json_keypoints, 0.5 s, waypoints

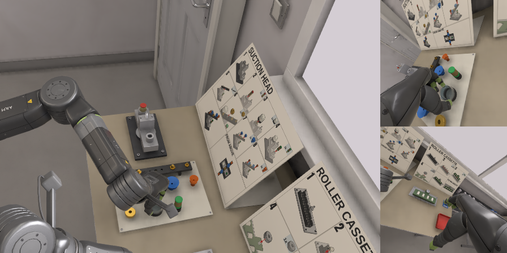R 525 -152 292, 0 0 -100, 100 0 0, 96, tips 15 -12 123, 21 106 124, 4 106 125, -13 107 122, -28 104 102. L 614 147 37, 0 0 -100, -53 -85 0, 23, tips 15 -20 124, 15 -71 126, 7 -43 74, -10 -40 66, -21 -39 60. Base. Camera 567 -392 954, 13 66 -74, 99 -7 11
{"right": {"points": [525.5, -151.5, 412.4, 467.2, -151.6, 292.6, 583.2, -151.6, 292.3], "thumb": [15.0, -12.0, 123.1], "index": [21.1, 105.7, 124.2], "middle": [4.0, 106.2, 125.3], "ring": [-12.5, 106.7, 121.6], "little": [-28.2, 104.4, 102.2]}, "left": {"points": [613.8, 147.2, 157.2, 602.7, 128.9, 37.2, 625.4, 164.9, 37.2], "thumb": [14.9, -19.6, 124.4], "index": [14.7, -71.2, 125.7], "middle": [6.7, -43.1, 74.1], "ring": [-9.9, -40.3, 66.3], "little": [-21.4, -39.2, 59.8]}, "base": [0.0, 0.0, 0.000]}

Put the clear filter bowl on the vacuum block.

{"right": {"points": [525.8, -151.3, 412.3, 467.3, -151.5, 292.5, 583.3, -151.4, 292.1]}, "left": {"points": [613.9, 158.8, 185.1, 608.3, 146.9, 65.1, 619.8, 170.2, 65.1], "thumb": [15.8, -31.0, 122.5], "index": [16.2, -60.0, 123.2], "middle": [6.7, -43.1, 70.1], "ring": [-9.9, -40.3, 61.6], "little": [-20.5, -39.7, 55.8]}}
